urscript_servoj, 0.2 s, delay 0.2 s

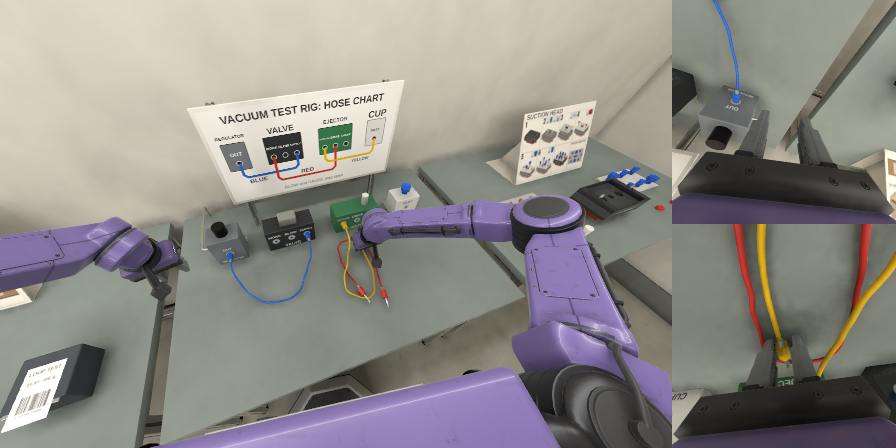R joints 91 41 59 96 -96 -56 71, 553 -184 19, 30 6 -95, -18 98 0, 23. L joints 158 45 4 124 82 49 -123, 470 344 179, 29 11 -95, -34 94 0, 40. Torso joints 806. Base. Head -10 50. Camera 125 -13 697, 63 -11 -77, -18 -98 0
servoj([1.5817, 0.7177, 1.0300, 1.6827, -1.6682, -0.9799, 1.2407]) # right
rq_move(192) # right
servoj([2.7531, 0.7927, 0.0721, 2.1610, 1.4395, 0.8562, -2.1496]) # left
rq_move(145) # left
set_torso([0.806])
set_base([0.000, 0.000, 0.0000])
set_head([-0.1786, 0.8799])

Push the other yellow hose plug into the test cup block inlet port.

servoj([1.5779, 0.7185, 1.0296, 1.6736, -1.6635, -0.9652, 1.1996]) # right
set_base([0.000, 0.000, -0.0001])
set_head([-0.1794, 0.8783])
